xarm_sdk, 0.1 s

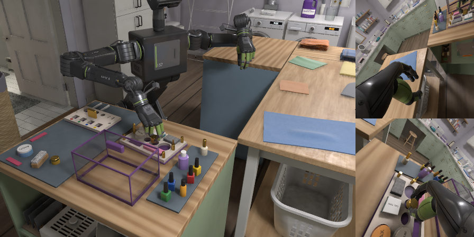R 506 -335 52, 0 0 -100, 99 13 0, 22, tips 15 29 124, 23 66 125, 6 66 126, -10 42 56, -22 42 51. L 400 250 203, 1 0 -100, -91 42 -1, 32, tips 15 -23 124, 24 -70 125, 7 -70 125, -10 -41 66, -21 -39 60. Base. Camera 1352 -825 698, -70 50 -50, 58 82 1
right.set_servo_cartesian([506.2, -334.6, 51.5, 179.8, 0.1, 97.6])
right.set_gripper_position(198)
right.move_thumb(14.8, 28.6, 124.2)
right.move_index(23.4, 65.8, 125.2)
right.move_middle(6.1, 66.1, 125.6)
right.move_ring(-9.7, 42.3, 56.2)
right.move_little(-21.8, 42.2, 50.8)
left.set_servo_cartesian([400.2, 249.5, 203.4, -179.6, 0.1, -115.0])
left.set_gripper_position(285)
left.move_thumb(15.3, -23.3, 123.9)
left.move_index(24.1, -70.4, 125.2)
left.move_middle(6.6, -70.4, 125.2)
left.move_ring(-10.4, -40.6, 66.3)
left.move_little(-21.5, -38.7, 60.0)
base.move(0.0, 0.0, 0.0)

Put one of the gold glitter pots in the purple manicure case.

right.set_servo_cartesian([506.7, -332.6, 49.3, 179.8, 0.0, 97.5])
right.set_gripper_position(67)
right.move_thumb(15.5, 44.6, 119.3)
right.move_index(22.3, 58.0, 123.2)
right.move_middle(5.9, 57.1, 122.4)
right.move_ring(-9.8, 42.1, 56.4)
right.move_little(-21.5, 42.2, 50.7)
left.set_servo_cartesian([400.0, 249.5, 203.5, -179.6, 0.1, -115.0])
left.move_thumb(15.4, -23.2, 123.8)
left.move_index(24.0, -69.8, 125.1)
left.move_middle(6.5, -69.6, 125.2)
left.move_ring(-10.4, -40.7, 65.9)
left.move_little(-21.3, -38.7, 60.0)
